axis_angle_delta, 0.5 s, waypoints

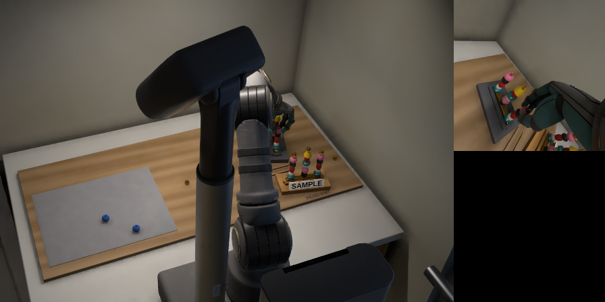R 507 -271 115, -1 4 -100, 12 -99 -4, 12, tips 13 27 104, 20 51 105, 5 52 105. Base. Camera -589 386 1160, 68 -31 -67, -38 -92 5

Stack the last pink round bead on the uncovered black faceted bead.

position: 0.0 0.0 0.2; gripper: 1.5; thumb: 0.0 -0.2 0.0; index: 0.0 0.1 0.0; middle: 0.0 0.2 0.0
base: 0.0 0.0 0.0
